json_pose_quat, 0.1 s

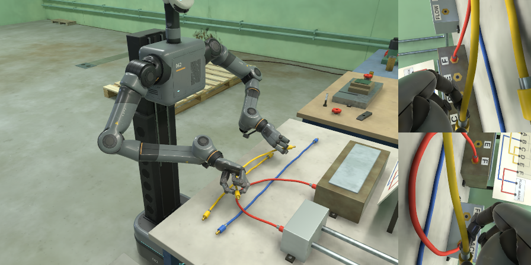R 554 -270 75, 58 -61 -55, 76 64 9, 3, tips 14 32 108, 25 59 109, 6 45 63, -14 43 56. L 567 136 65, 67 51 -54, -65 76 -8, 2, tips 13 -33 107, 25 -59 110, 6 -45 63, -14 -43 56. Base. Camera 974 -1032 795, -54 70 -48, 80 60 -2
{"right": {"position": [0.554, -0.270, 0.075], "rotation": [0.446, 0.392, 0.788, -0.162], "gripper": 0.003, "thumb": [0.014, 0.032, 0.108], "index": [0.025, 0.059, 0.109], "middle": [0.006, 0.045, 0.063], "ring": [-0.014, 0.043, 0.056]}, "left": {"position": [0.567, 0.136, 0.065], "rotation": [0.460, -0.323, 0.817, 0.133], "gripper": 0.002, "thumb": [0.013, -0.033, 0.107], "index": [0.025, -0.059, 0.110], "middle": [0.006, -0.045, 0.063], "ring": [-0.014, -0.043, 0.056]}, "base": [0.000, 0.000, 0.000]}

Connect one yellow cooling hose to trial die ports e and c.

{"right": {"position": [0.585, -0.226, 0.082], "rotation": [0.461, 0.331, 0.814, -0.124], "gripper": 0.000, "thumb": [0.023, 0.057, 0.092], "index": [0.023, 0.036, 0.092], "middle": [0.006, 0.045, 0.064], "ring": [-0.013, 0.042, 0.057]}, "left": {"position": [0.597, 0.144, 0.071], "rotation": [0.469, -0.267, 0.836, 0.100], "gripper": 0.000, "thumb": [0.022, -0.057, 0.092], "index": [0.023, -0.036, 0.091], "ring": [-0.013, -0.042, 0.057]}}
